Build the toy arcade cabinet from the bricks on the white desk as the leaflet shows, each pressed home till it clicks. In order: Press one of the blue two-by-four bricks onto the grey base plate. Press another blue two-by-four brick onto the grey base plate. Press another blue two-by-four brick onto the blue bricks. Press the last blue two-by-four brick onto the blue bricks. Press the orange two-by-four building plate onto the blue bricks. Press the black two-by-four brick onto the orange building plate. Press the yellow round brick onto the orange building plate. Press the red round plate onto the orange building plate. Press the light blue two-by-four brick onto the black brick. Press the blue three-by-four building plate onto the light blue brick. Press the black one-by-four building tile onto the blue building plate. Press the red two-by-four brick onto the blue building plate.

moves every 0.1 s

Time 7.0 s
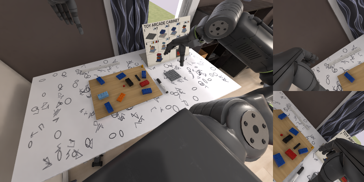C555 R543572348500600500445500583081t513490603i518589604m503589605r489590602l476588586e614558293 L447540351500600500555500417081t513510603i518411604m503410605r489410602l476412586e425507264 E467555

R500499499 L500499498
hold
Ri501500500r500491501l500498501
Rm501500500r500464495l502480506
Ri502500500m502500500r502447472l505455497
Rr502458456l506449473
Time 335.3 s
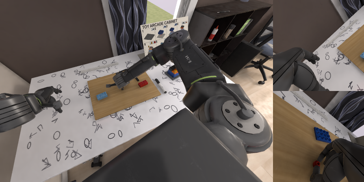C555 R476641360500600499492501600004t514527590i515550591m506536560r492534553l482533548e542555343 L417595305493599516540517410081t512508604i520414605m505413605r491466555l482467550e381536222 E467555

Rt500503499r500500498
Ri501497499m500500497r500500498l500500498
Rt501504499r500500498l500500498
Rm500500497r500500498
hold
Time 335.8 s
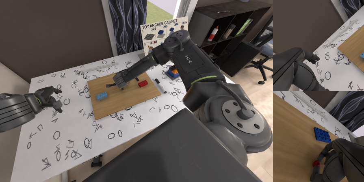C555 R476641360500600499492501600004t515527590i516550591m506537555r492534550l482533545e542555343 L417595305493599516540517410081t512508604i520414605m505413605r491466555l482467550e381536222 E467555

hold
hold
R501501499i500496499m500501499r500501499l500501499
hold
hold
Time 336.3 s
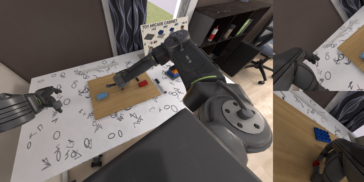C555 R476641360500600499492501600004t515527590i515550591m506537554r492534549l482534544e542555343 L417595305493599516540517410081t512508604i520414605m505413605r491466555l482467550e381536222 E467555

R501499499
R500497499r499501499l500501500
R500493500
R499490500
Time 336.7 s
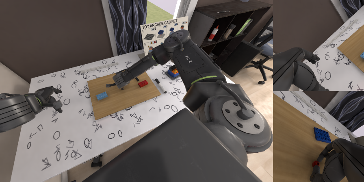C555 R476640360500600499492501600004t515527590i515550591m506537554r491535548l482535544e542555343 L417595305493599516540517410081t512508604i520414605m505413605r491466555l482467550e381536222 E467555

R500488500e499492500
R500488499
R500491499
hold
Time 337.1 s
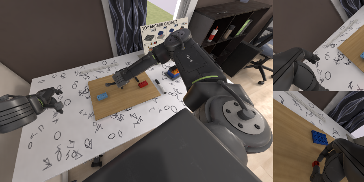C555 R476638360500600499492501600004t515527590i515550591m506537554r491535548l482535544e543554343 L417597305493599516540517410081t512508604i520414605m505413605r491466555l482467550e381537222 E467555

hold
hold
R502497499
R504493499
R507488500
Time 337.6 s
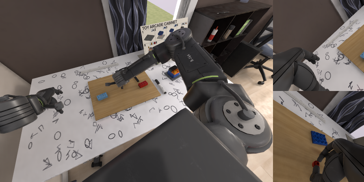C555 R476637360500600499492501600004t515527590i515550591m506537554r491535548l482535544e543554343 L417597305493599516540517410081t512508604i520414605m505413605r491466555l482467550e381537222 E467555

R510484501
R515482503
R521482505
R530486508
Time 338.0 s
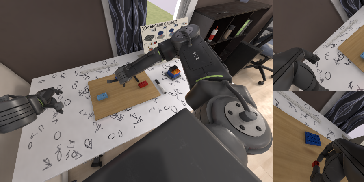C555 R481632361500600499492501600004t515527590i515550591m506537554r491535548l482535544e549551343 L417596305493599516540517410081t512508604i520414605m505413605r491466555l482467550e381537222 E467555

R538490511e536491494
R546494513500501500500
R550495515
R552495515500502500500
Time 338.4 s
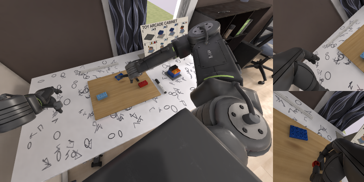C555 R494628365499600499492501600004t515527590i515550591m506537554r491535548l482535544e563547340 L417595305493599516540517410081t512508604i520414605m505413605r491466555l482467550e381536222 E467555

R553496515
R553496514e550507478
R553496513500501499500
R553496514500502499500
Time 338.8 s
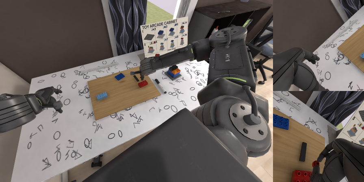C555 R512627371500600499493501600004t515527590i515550591m506537554r491535548l482535544e580549333 L417595305493599516540517410081t512508604i520414605m505413605r491466555l482467550e381536222 E467555

R552495514
R552495514500502500500t500504499i501495498
R552495513500502500500
R553495514
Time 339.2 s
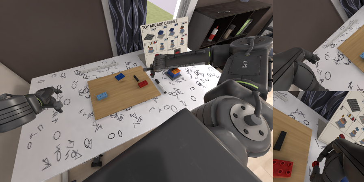C555 R529626376500600499495501600004t515527591i515549591m506537554r491535548l482535544e594551324 L417595305493599516540517410081t512508604i520414605m505413605r491466555l482467550e381536222 E467555

R553495514501502500500
R553494515e524502472
R553492515501502499500
R552489515
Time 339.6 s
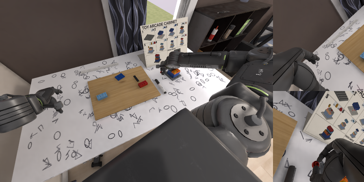C555 R547625381500600499497501600004t515526591i515549591m506537554r491535548l482535544e603553314 L417596305493599516540517410081t512508604i520414605m505413605r491466555l482467550e380536222 E467555

R550488514
R548488514500501500500
R546489513
R543491512
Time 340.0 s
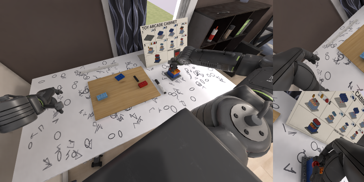C555 R563622386500600499498501600004t515526591i515549591m506537554r491535548l482535544e608554306 L417597305493599516540517410081t512508604i520414605m505413605r491466555l482467550e380537222 E467555

R541492512
R538494511
R534497510
R526505508
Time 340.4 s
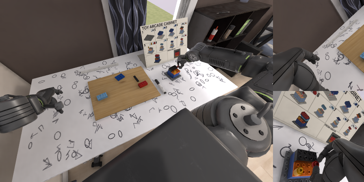C555 R576620391500600499498501600004t515526591i515549591m506537554r491535548l482535544e610554303 L417596305493599516540517410081t512508604i520414605m505413605r491466555l482467550e380537222 E467555

R518513507
R510519505
R505519503
R502517500
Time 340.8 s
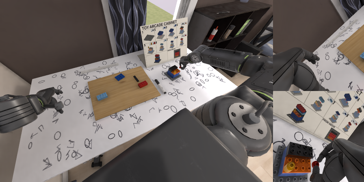C555 R581625393500600499498501600004t515526591i515549591m506537554r491535548l482535544e609554305 L417596305493599516540517410081t512508604i520414605m505413605r491466555l482467550e380537222 E467555

R501513498
R500510498
R499506498
R499504498
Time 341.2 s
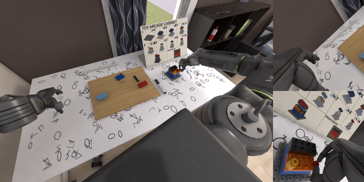C555 R581629393500600499499501600004t515526591i515549591m506537554r491535548l482535544e608554306 L417596305493599516540517410081t512508604i520414605m505413605r491466555l482467550e380537222 E467555

hold
hold
R500499499
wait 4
R499498498
hold
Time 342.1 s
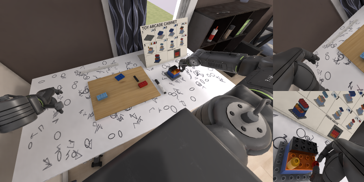C555 R581630393500600499499501600004t515526591i515549591m506537554r491535548l482535544e608554307 L417596305493599516540517410081t512508604i520414605m505413605r491466555l482467550e380537222 E467555

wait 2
R500499499
R500500499
R500501499
R500502499
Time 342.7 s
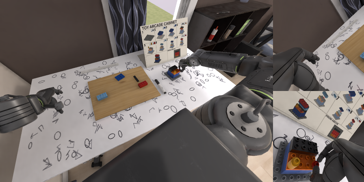C555 R581630393500600499499501600004t515526591i515549591m506537554r491535548l482535544e608554307 L417596305493599516540517410081t512508604i520414605m505413605r491466555l482467550e380537222 E467555

hold
hold
hold
R500500499
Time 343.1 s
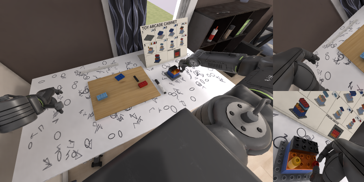C555 R581631393500600499499501600004t515526591i515549591m506537554r491535548l482535544e608554307 L417596305493599516540517410081t512508604i520414605m505413605r491466555l482467550e380537222 E467555

R500501499
hold
hold
hold
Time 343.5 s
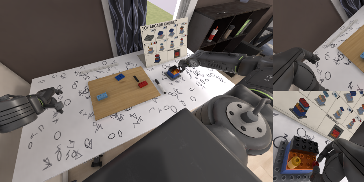C555 R581631393500600499499501600004t515526591i515549591m506537554r491535548l482535544e608554307 L417597305493599516540517410081t512508604i520414605m505413605r491466555l482467550e380537222 E467555

hold
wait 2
R501501499
R502502499
hold
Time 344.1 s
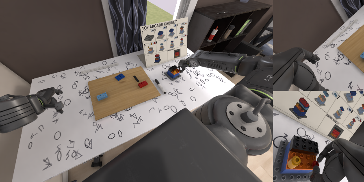C555 R581631393500600499499501600004t515526591i515549591m506537554r491535548l482535544e608554307 L417597305493599516540517410081t512508604i520414605m505413605r491466555l482467550e380537222 E467555

hold
hold
R500500499
R499501499
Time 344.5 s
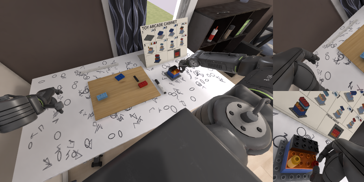C555 R581632393500600499499501600004t515526591i515549591m506537554r491535548l482535544e608554307 L417596305493599516540517410081t512508604i520414605m505413605r491466555l482467550e380537222 E467555

R499502499
R499503499
R500502499
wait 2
R500501499
R500500499
R500499499
R500498499
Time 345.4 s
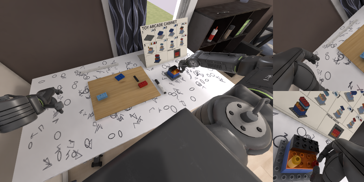C555 R581632393500600499499501600004t515526591i515549591m506537554r491535548l482535544e607554307 L417597305493599516540517410081t512508604i520414605m505413605r491466555l482467550e380537222 E467555

hold
Rt501506498
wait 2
Rt500503499i500498499
Rt500499500i500499500
Ri500501500
Rt500498500i500502500
Rt500497500i500504500
Ri499505500m500499504r500500502l500498502
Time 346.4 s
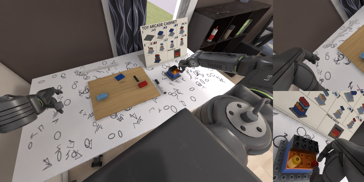C555 R581632393500600499499501600007t514525591i515551591m506537554r491535548l482535544e608554307 L417596305493599516540517410081t512508604i520414605m505413605r491466555l482467550e380537222 E467555

Rm500500505r500500503l500499502
Rm500500505r500499503
Ri500501500m500500505r500500502l500500501
Rr500500502l500500501
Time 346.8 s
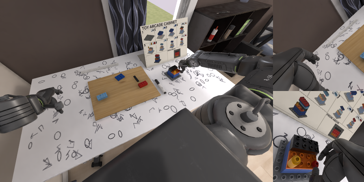C555 R581632393500600499499501600010t514523591i514555592m506537560r491535552l482534546e608554307 L417596305493599516540517410081t512508604i520414605m505413605r491466555l482467550e380537222 E467555

Rl500500501
Rr500500502l500500501
Rl500500501
Rl500500501
R499498499r500500501l501500501
R499494499l501500501
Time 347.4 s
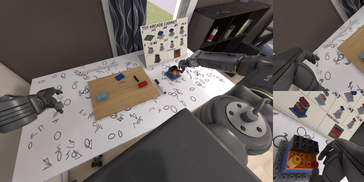C555 R581631393500600499499501600010t514523591i515555592m506537562r491535554l482534548e608554307 L417596305493599516540517410081t512508604i520414605m505413605r491466555l482467550e380537222 E467555

R500488499r500499501
R501480498l500500501
R499473498
R489467494
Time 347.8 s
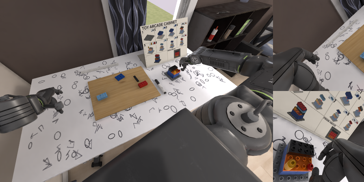C555 R581625392500600499499501600010t514523591i515555592m506537562r491534555l482534549e609554305 L417596305493599516540517410081t512508604i520414605m505413605r491466555l482467550e380537222 E467555

R477466489l500499501e505503490
R459476481500499500500
R445488477500498500500
R437497475500496500500
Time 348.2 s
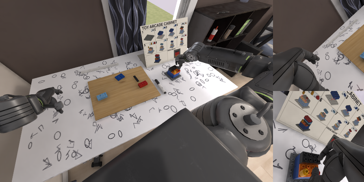C555 R568618387500600500497500600010t514523591i515555592m506537562r491534555l482533550e610554303 L417596305493599516540517410081t512508604i520414605m505413605r491466555l482467550e380536222 E467555

R435500475500494500500
R435501475500493500500
R435501475500492501500
R435501475500491501500
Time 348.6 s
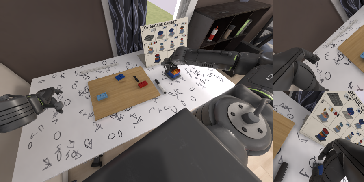C555 R546618379501600500490500599010t514523591i515555592m506537562r491534555l482533550e607553309 L417596305493599516540517410081t512508604i520414605m505413605r491466555l482467550e380536222 E467555

R435500474499491501500
R436500474499490500500
R437501474500490500500e470494535
R437502475500490500500
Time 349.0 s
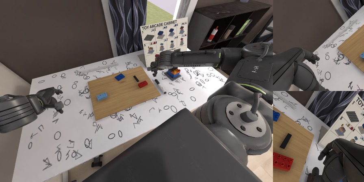C555 R525619370501600500479500598010t514523591i515555592m506537562r491534555l482533550e599552319 L417597305493599516540517410081t512508604i520414605m505413605r491466555l482467550e380537222 E467555

R436503476500490501500
R435503476500490501500e454494537 Le500501500
R435503476500490501500
R436501476500490500500
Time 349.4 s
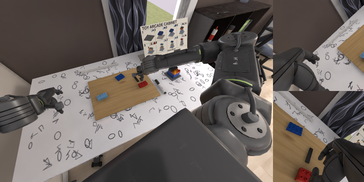C555 R503620363500600500468500595010t514523591i515555592m506537562r491534555l482533550e584550331 L417597305493599516540517410081t512508604i520414605m505413605r491466555l482467550e381537222 E467555

R438501476500490500500
R438500475500491500500e443498525
R438500475500492501500
R438500474500492501500
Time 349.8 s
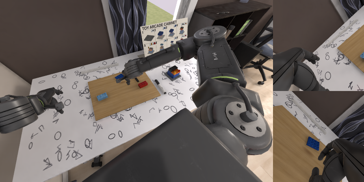C555 R483621355501600500458500591010t514523591i515555592m506537562r491534555l482533550e566550340 L417597305493599516540517410081t512508604i520414605m505413605r491466555l482467550e381537222 E467555

R439500474500493501500e439502513
R441500473500494500500
R443499474500495500500
R448498477e445502502
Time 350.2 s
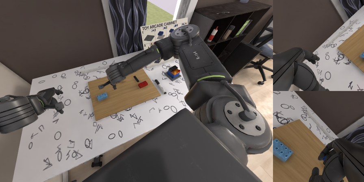C555 R463621346501600500452501588010t514523591i515555592m506537562r491534555l482533550e546551343 L417597305493599516540517410081t512508604i520414605m505413605r491466555l482467550e381537222 E467555

R452498481
R457499483
R462502485
R470508487
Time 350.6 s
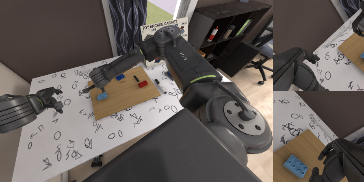C555 R449621341501600499452501588010t514523591i515555592m506537562r491534555l482533550e530551342 L417596305493599516540517410081t512508604i520414605m505413605r491466555l482467550e381536222 E467555

R479514491e476509495
R488518495
R495519498
R499515499
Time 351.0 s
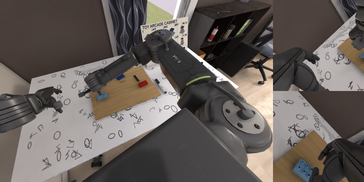C555 R444626339501600499452501588010t514523591i515555592m506537562r491534555l482533550e523554340 L417595305493599516540517410081t512508604i520414605m505413605r491466555l482467550e381536222 E467555

R501512500
R501507500
hold
hold
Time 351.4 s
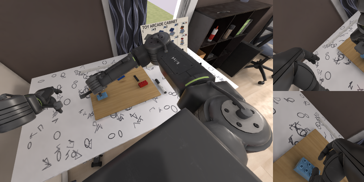C555 R444628339501600500452501588010t514523591i515555592m506537562r491534555l482533550e523556340 L417595305493599516540517410081t512508604i520414605m505413605r491466555l482467550e381536222 E467555

hold
hold
hold
hold
R502500500
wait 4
Ri500501502m499500501
Rt500494506i500508508m499501510
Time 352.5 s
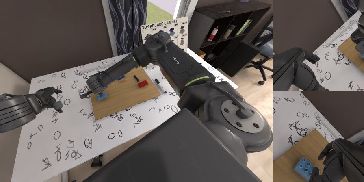C555 R444629339501600500452501588010t514523591i515556592m505537562r491534555l482533550e523556340 L417595305493599516540517410081t512508604i520414605m505413605r491466555l482467550e381536222 E467555

Rt500482513i501521513m499510528
Rt500475512i502526510m499535539
Rt500474505i505523503m501546530
Rt498484500i503510500m501539513
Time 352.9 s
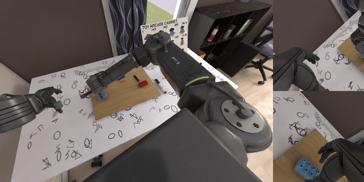C555 R444629339501600500452501588065t514498604i517584605m504567603r491534555l482533550e523556340 L417595305493599516540517410081t512508604i520414605m505413605r491466555l482467550e381536222 E467555

Rt498492499i503505499m501523502
Rt499496500
hold
hold
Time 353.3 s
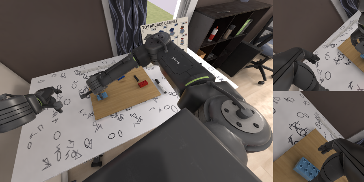C555 R444629339501600500452501588081t513489603i520589604m505590605r491534555l482533550e523556340 L417595305493599516540517410081t512508604i520414605m505413605r491466555l482467550e381536222 E467555

R500502500t500503501i500495501m500498500
R500505500t500509501i500489501m500492500
R500510500t500513501i500485501m500488500
R501513499t500512500i500488500m500488500
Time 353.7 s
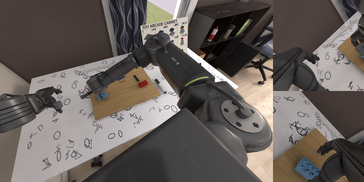C555 R444630339501600500452501588069t513498605i520578605m505582605r491534555l482533550e523557340 L417595305493599516540517410081t512508604i520414605m505413605r491466555l482467550e381536222 E467555

R501515499t499511500i500495500m500488500
R501515500t499505500i500495500m500495500
R501514500t500505500m500495500
R502512500t500506500m500498500
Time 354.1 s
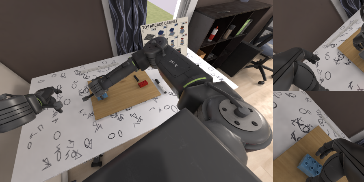C555 R444635339501600500452501588051t512508605i520570605m505572605r491534555l482533550e522560340 L417595305493599516540517410081t512508604i520414605m505413605r491466555l482467550e381536222 E467555

R502509499t501519497i500492499m500491498r500500498l501500498
R502506499t500504500i500498500m500498500r501500500l501500500
Rt500495500i500502500r500500501
Rm500503501l500500501
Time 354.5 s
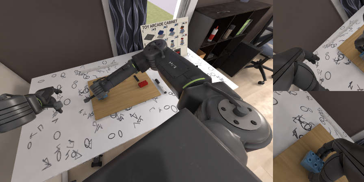C555 R445638339501600500452501588039t513515604i520567605m505568605r492534555l483533550e522562339 L417595305493599516540517410081t512508604i520414605m505413605r491466555l482467550e381536222 E467555

hold
hold
hold
Rt500504500i500497500m500497500
Rt500506500i500495500m500495500
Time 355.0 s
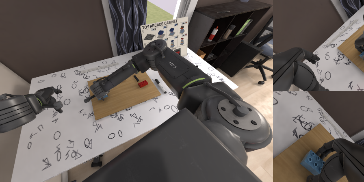C555 R445638339501600500452501588043t513512604i520567605m505567605r491534556l482533550e522562339 L417595305493599516540517410081t512508604i520414605m505413605r491466555l482467550e381536222 E467555

Rm500495500
Rt500504500i500495500m500495500
Rt500504500i500495500m500495500
Ri500495500m500495500
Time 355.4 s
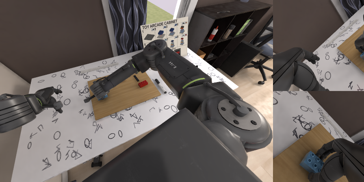C555 R445638339501600500452501588031t513517604i520561605m505561605r491534556l482533550e522562339 L417595305493599516540517410081t512508604i520414605m505413605r491466555l482467550e381536222 E467555

Rt500503500i500495500m500495500
Rt500499500i500495500m500497500
Rt501515497i500494499m500493498r500500499l500500499
Rt503531489i499488496m500487494r500500497l500500498
